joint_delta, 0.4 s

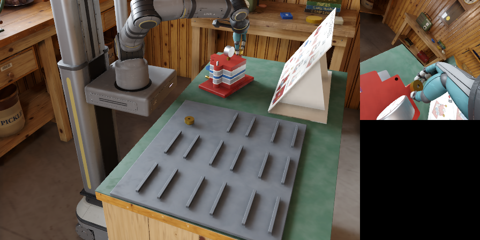R joints -129 -47 -92 99 -17 57 -54, 436 179 124, 0 0 -100, 4 100 0, 25, tips 9 20 104, 21 55 105, 4 59 105. Torso joints 490. Base. Camera 728 -1112 657, -32 77 -55, 92 38 -1

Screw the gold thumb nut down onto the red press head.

R498500498497499501500517t501490499i498512499m500510500
